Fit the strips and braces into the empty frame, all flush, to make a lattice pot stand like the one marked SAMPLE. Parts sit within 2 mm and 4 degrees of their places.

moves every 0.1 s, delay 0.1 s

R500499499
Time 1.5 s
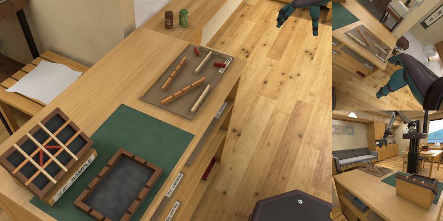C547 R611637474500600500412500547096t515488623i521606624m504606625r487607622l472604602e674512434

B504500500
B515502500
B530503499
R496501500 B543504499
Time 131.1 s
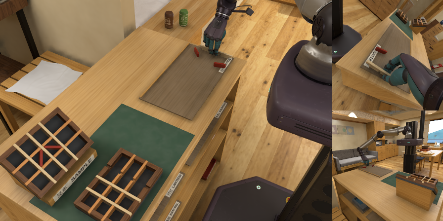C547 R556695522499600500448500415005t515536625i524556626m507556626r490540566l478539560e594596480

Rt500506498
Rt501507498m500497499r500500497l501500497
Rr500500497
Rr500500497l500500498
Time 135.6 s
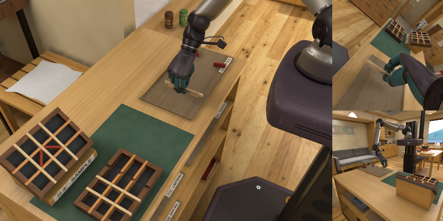C547 R516685447500600500449500414005t515537624i524556625m507556625r490541559l478540554e579563475

R474500444
R474500444
R473499444
R473498444
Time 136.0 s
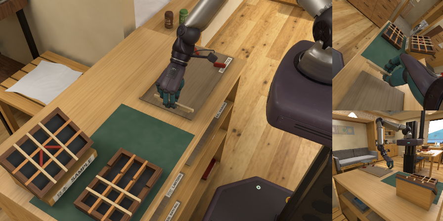C547 R506685429500600500449500414005t515537624i524556625m507556625r490541559l478540554e567563472

R472499444t500507498i500498500m499496498
R472498444500499500500
R472498444
R472498444
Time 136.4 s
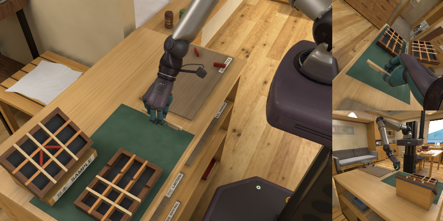C547 R496685411500600500449500414004t515537624i524557626m506556625r490541559l478540554e552563465

R473498444
R473498444
R473497444
R474498445
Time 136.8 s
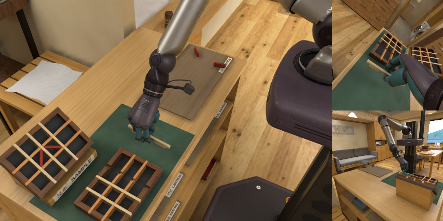C547 R487684392500600500450500414004t515537624i524557626m506556625r490541559l478540554e538563454

R475500445
R477502449
R479504454
R482505463
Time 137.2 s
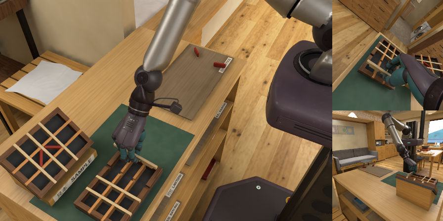C547 R478685375500600500449500414004t515537624i524557626m506556625r490541559l478540554e526564440

R486506471
R491507481
R496508489
R499506496
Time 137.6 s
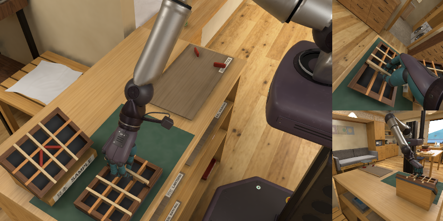C547 R474688367500600500449500414004t515537624i524557626m506556625r490541559l478540554e522567434

hold
hold
hold
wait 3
Ri499496499m500497499
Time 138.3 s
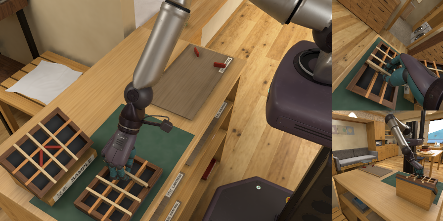C547 R474689367500600500449500414004t515537624i524557626m506556625r490541559l478540554e521568434

hold
R501499501
R502499502
hold
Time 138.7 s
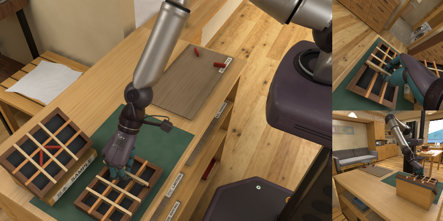C547 R474689367500600500449500414004t515537624i524556626m506556625r490541559l478540554e521568434

hold
R501499500
hold
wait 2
R502500500499500501500
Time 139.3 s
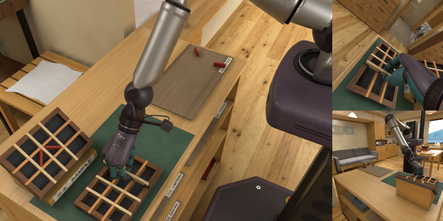C547 R474689367500600500449500414004t515537624i524556626m506556625r490541559l478540554e521568434

R502500500498501501500
R502500500497501502500
R502500501497501502500
R502500500
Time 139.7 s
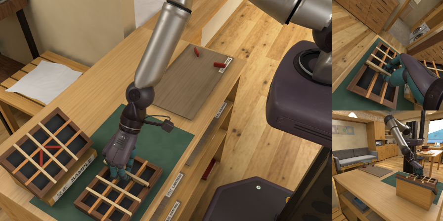C547 R474689367498600498449497414004t515537624i524556626m506556625r490541559l478540554e523570437

hold
R501500500499500500500
hold
hold
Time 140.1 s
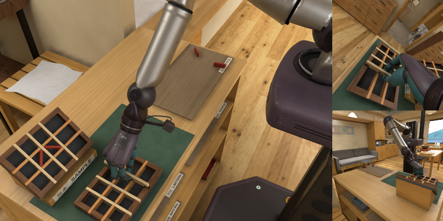C547 R474689367498600496449496414004t515537624i524556626m506556625r490541559l478540554e523572438

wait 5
R502499501
R502500501t502506499
hold
hold
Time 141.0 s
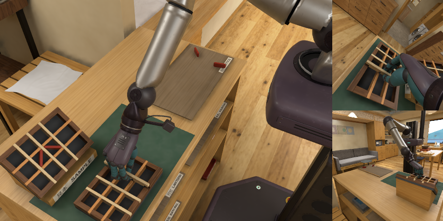C547 R474689367498600496449496414004t515537624i524556626m506556625r490541559l478540554e523572439

R501501500
R501502500
R501503500
R501503501
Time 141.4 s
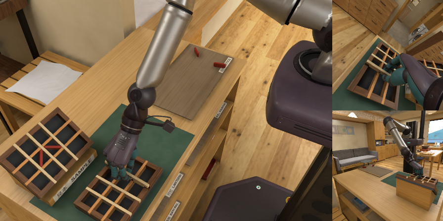C547 R474690367498600496449496414004t516537625i524556626m506556625r490541559l478540554e523573439

R501503501
R501503501
hold
R501501500
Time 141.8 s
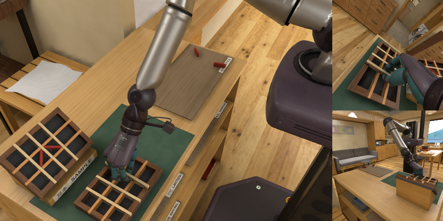C547 R474691367498600496449496414004t516537625i524556626m506556625r490541559l478540554e523574439

Rt500507498
hold
hold
hold
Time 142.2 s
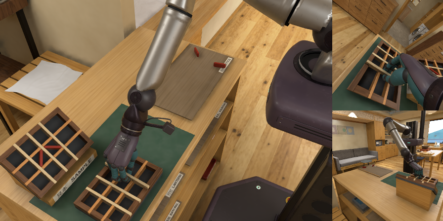C547 R474692367498600496449496414004t515537625i524556626m506556625r490541559l478540554e523574439

hold
hold
hold
R501499501500499500500
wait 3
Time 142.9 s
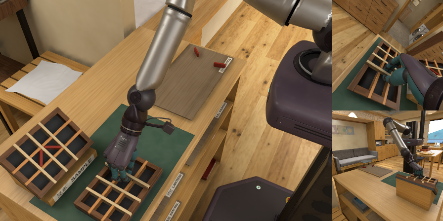C547 R474692367498600496449496414004t515537625i524556626m506556625r490541559l478540554e523574439

R502500500
hold
R501501500
R501502500
R501503500
R501503500
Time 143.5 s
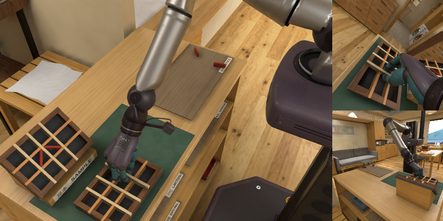C547 R474692367498600496449496414004t515537625i524556626m506556625r490541559l478540554e523575439

R501503500
R501502500
hold
hold
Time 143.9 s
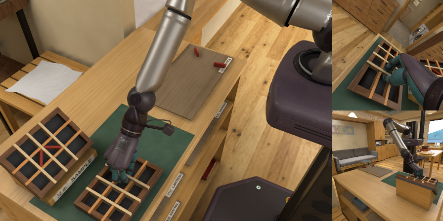C547 R474693367498600496449496414004t515537625i524556626m506556625r490541559l478540554e523576439

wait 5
Rt500503499i499498499m500499500
Rt500499500i500499500m500499500
Rt500498500i500502500m500502500
Rt500497500i500504500m500503500
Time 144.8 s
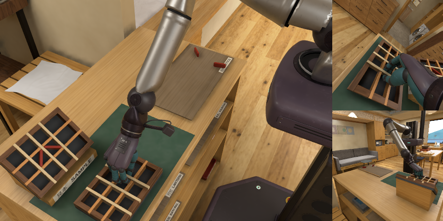C547 R474694367498600496449496414007t515535625i524557626m506557626r490541559l478540554e522576439

hold
Rt500499500i500503500r500500501l500500501
Ri500501500r500500502l500500502
hold
Rt500498500i500502500m500503500r500500502l500500502
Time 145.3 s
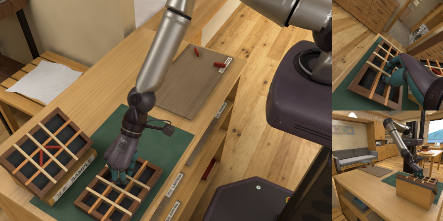C547 R474694367498600496449496414012t515533625i524560626m506559626r490541561l478540555e522576439

Rr500500502
Rr500500502l500500502
Rr500500502
Rt500498500i500501500m500502500r500500502
Rr500500502l501500501
R501498500
Rr500499501
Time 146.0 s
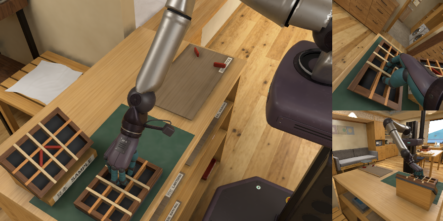C547 R474694367498600496449496414018t515530625i524563626m506564626r490541565l478540558e522576439

R501497500r500499501l500499501
R501497500
R501497501
hold
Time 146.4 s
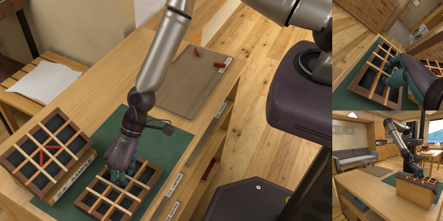C547 R474693367498600496449496414019t515530625i524563626m506564626r490540566l478539559e523575439

hold
hold
R502497500
R502494500
R501488500
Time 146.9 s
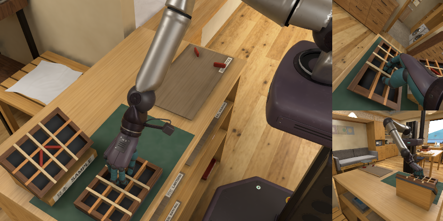C547 R474692367498600496449496414019t515530625i524563626m506564626r490540566l478539559e523575439

R501483501
R503476506
R507472512500501500500i500501500
R512475526500503500500
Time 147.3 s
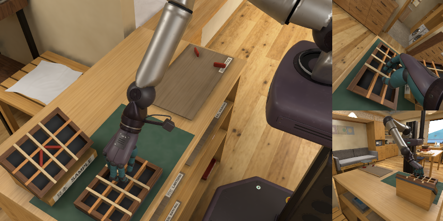C547 R475687368498600496449496414019t515530625i524563626m506564626r490540566l478539559e525568440

R517482539500506500500
R520492551500507500500
R521497557500508500500
R522500560500509499500e537496537
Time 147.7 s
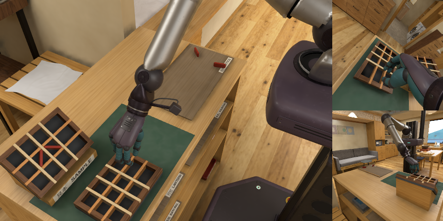C547 R480681380498600497444496417019t515530625i524564626m506564626r490540566l478539559e535564451

R523500561501509499500
R524499561501509499500
R524499560501509500500
R523498560500509500500
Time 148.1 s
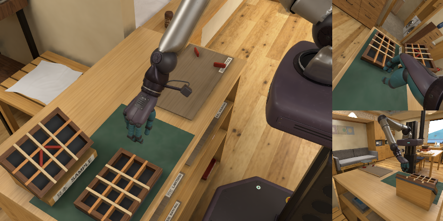C547 R487681400498600497436497423019t515530625i524564626m506564626r490540566l478539559e549562462

R523498560500509500500
R522499561500509499500
R522499561501509499500
R523499562501509499500
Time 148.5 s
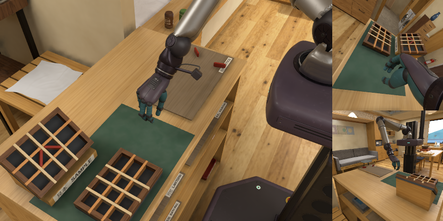C547 R495681420498600498428497431019t515530625i524564626m506564626r490540566l478539559e564562470

R524499563501508500500
R525498563500508500500
R524498563500509500500e538497509
R525498563501509499500
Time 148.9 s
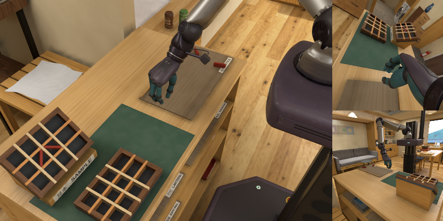C547 R503681441498600498422497438019t515530625i524564626m506564626r490540566l478539559e579561475

R525498562501509499500
R526499562501509499500
R525500562501509500500
R525501562501509500500
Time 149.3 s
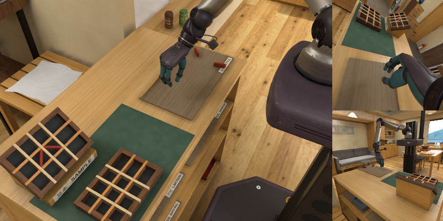C547 R511680462499600499416498446019t515530625i524564626m506564626r490540566l478539559e589561476

R524500561500509500500
R524500561500509499500
R524499561500509499500
R524499560501509499500
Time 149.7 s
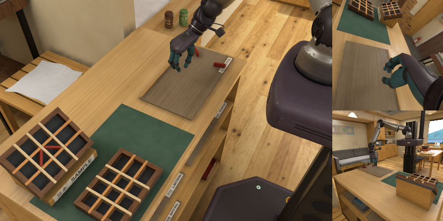C547 R519681483499600499411499455019t515530625i524564626m506564626r490540566l478539559e597563477

R523500558501509500500
R523504558501509500500
R523508558501509500500
R522510555501508500500
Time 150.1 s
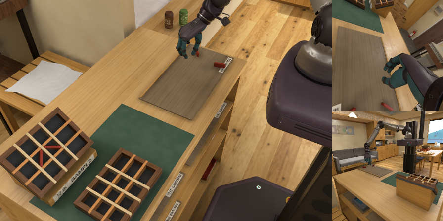C547 R527681502499600500406499465019t515530625i524564626m506564626r490540566l478539559e601568478

R520512549501507500500
R516513540501506499500
R512513530
R507513519501503500500
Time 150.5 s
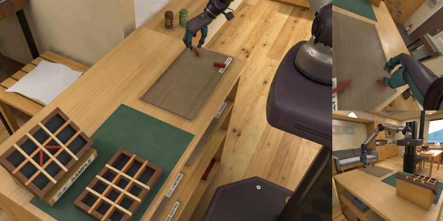C547 R534686519500600500404500472019t515530625i524564626m506564626r490540566l478539559e601576480

R504512509
R502508503
hold
hold
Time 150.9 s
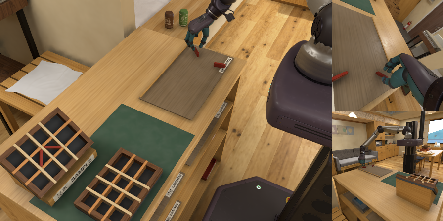C547 R535689522499600501403500474019t515530625i524564626m506564626r490540566l478539559e601580480

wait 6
R500499498
hold
R499499498
hold
hold
R501501498
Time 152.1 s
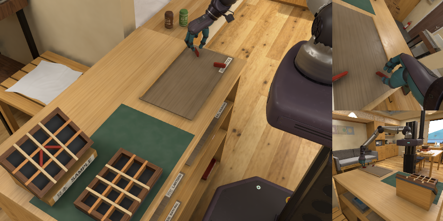C547 R535689522499600501403500474019t515530625i524564626m506564626r490540566l478539559e601580480

R501502498499500499500
R501505498
R501507498
R501508498
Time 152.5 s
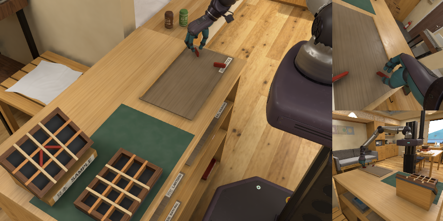C547 R535691522500600500403500474019t515530625i524564626m506564626r490540566l478539559e600581480

R501508499t500501500i500499500m500499500
R501507499
R501505499
R501503499
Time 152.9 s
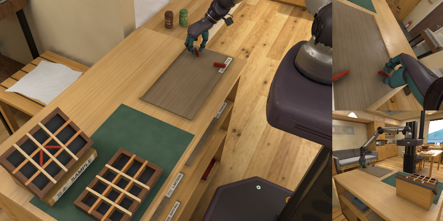C547 R535694522500600500403500474018t515531625i524563626m506563626r490540566l478539559e600583480

hold
R500500499
hold
hold
R500500499
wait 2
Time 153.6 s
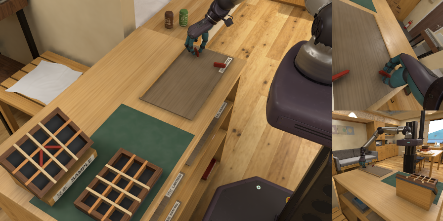C547 R535694522500600500403500474017t515531625i524563626m506563626r490540566l478539559e600584480

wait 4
R501500500t500501500i500498500m500499500
hold
Rt500502499
Rt500502500i500498500m500498500
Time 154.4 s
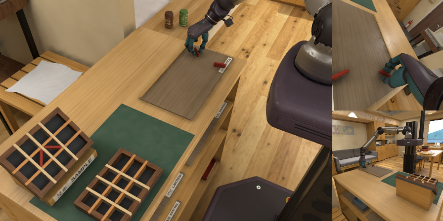C547 R535695522500600500403500474015t515532625i524561626m506562626r490540566l478539559e600584480

Rt500505500i500494500m500494500
hold
Rt500505500i500493500m500494500
Ri500493500m500494500
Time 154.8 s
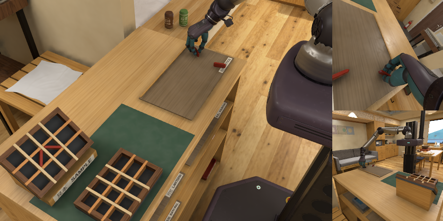C547 R535695522500600500403500474006t515536625i524556626m506557626r490540566l478539559e600584481

Rt500503499i499497499m500498499
Rt501508497i498497498m500497498r500500498l501500499
Rr500500497l501501497
Rt501510497i499496498m499496498
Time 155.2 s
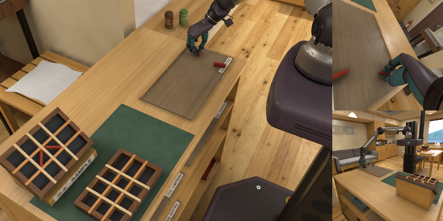C547 R535695522500600500403500474004t515536624i523555626m507556626r490540564l479540558e600584481

Rt501508498i500494498r500500497l500500498
Rr500500497l500500498
hold
hold
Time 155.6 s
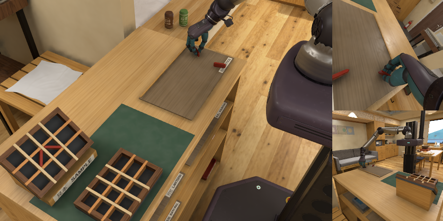C547 R535695522500600500403500474004t515536625i525554626m506556626r490540561l478540555e600584480

R500497499i498496499r500501498l500501499
R500493499
R500488499
R499483498
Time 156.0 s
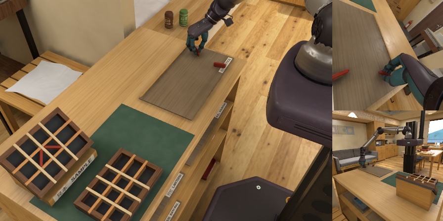C547 R535693522500600500403500474004t515536625i524555626m506556626r490541559l478541554e600583480

R498478493
R495474485
R490477471
R485483458
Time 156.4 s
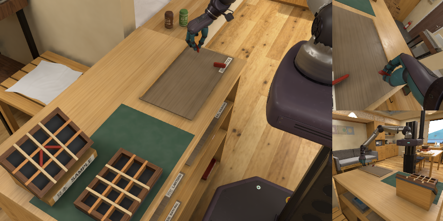C547 R534686518500600500403500474004t515536625i524555626m506556626r490541559l478541554e601575480

R480490448
R478495442
R476498438
R476500436
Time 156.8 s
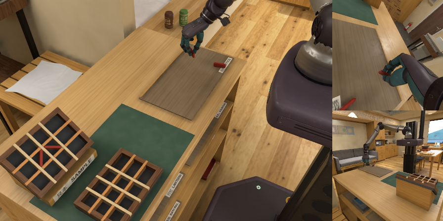C547 R526684501500600500403500474004t515536625i524555626m506556626r490541559l478541554e601567478

R476500436500501500500
R476499437
R477497437
R477496436
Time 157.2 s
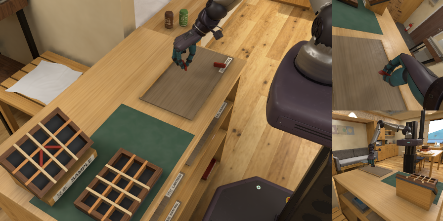C547 R518684480501600500403501475004t515536625i524555626m506556626r490541559l478541554e596563477

R477497435
R476499434
R476500435
R477499436
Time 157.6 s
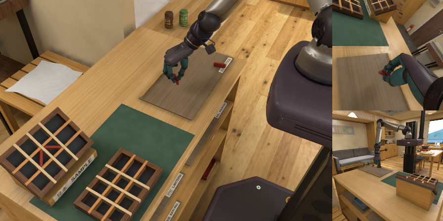C547 R509683459501600500403501475004t515536625i524555626m506556626r490541559l478541554e588561476

R477498436500501501500
R477498436e462504493
R477499436e459507491
R477501436e455509489
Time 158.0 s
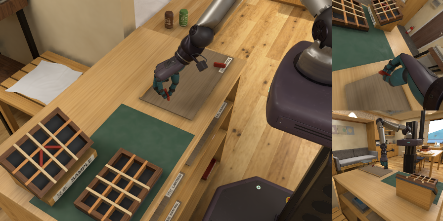C547 R501683438500600500403500476004t515536625i524555626m506556626r490541559l478541554e575562474

R477501436e452511486
R477501435501500500500e451512483
R477501436
R477501436
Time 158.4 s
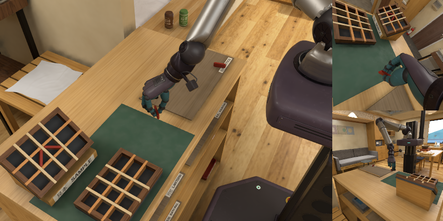C547 R492684417500600501403500476004t515536625i524555626m506556626r490541559l478541554e559566469

R477499437e450511472
R476499438500501500500
R476499438
R476500438e454511461
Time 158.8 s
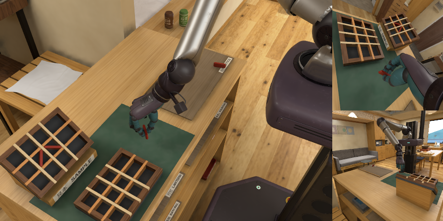C547 R484684397501600501403501477004t515536625i524555626m506556626r490541559l478541554e542569459

R476498438
R476497437e460510456
R476498438
R476500439500501501500
